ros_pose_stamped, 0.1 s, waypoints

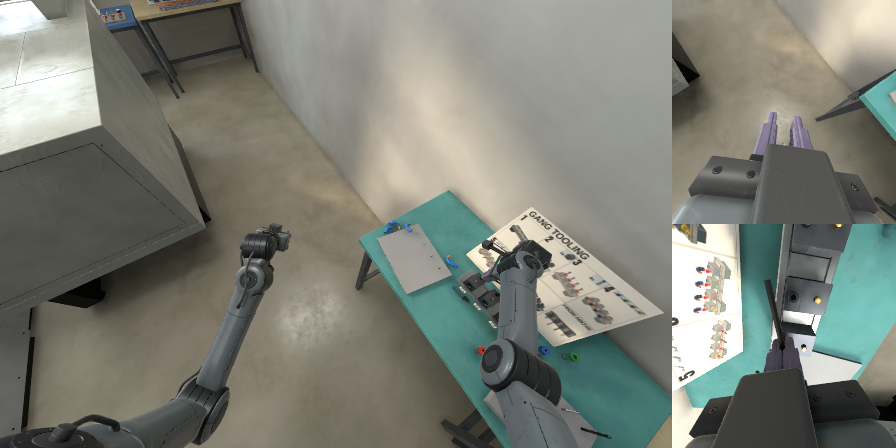R 606 -451 995, 1 0 -100, -90 44 -1, 5. L 531 294 1104, 60 12 -79, 4 -99 -12, 22. Base. Head 15 60. Camera 225 17 1794, 49 13 -86, 26 -97 0
right_pose: {position: {x: 0.6062, y: -0.4515, z: 0.9954}, orientation: {x: -0.531, y: 0.847, z: -0.003, w: 0.004}}
right_gripper: {position: 0.0053}
left_pose: {position: {x: 0.5312, y: 0.2937, z: 1.1035}, orientation: {x: -0.946, y: 0.001, z: -0.318, w: 0.062}}
left_gripper: {position: 0.0215}
base: {forward: 0.0000, left: 0.0000, turn_left: 0.000}
head: {pan: 0.260, tilt: 1.039}

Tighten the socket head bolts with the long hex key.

right_pose: {position: {x: 0.6042, y: -0.4502, z: 0.9941}, orientation: {x: -0.461, y: 0.887, z: 0.000, w: 0.002}}
right_gripper: {position: 0.0000}
left_pose: {position: {x: 0.5313, y: 0.2946, z: 1.1037}, orientation: {x: -0.946, y: 0.003, z: -0.318, w: 0.063}}
base: {forward: -0.0001, left: -0.0001, turn_left: 0.000}
head: {pan: 0.249, tilt: 1.038}
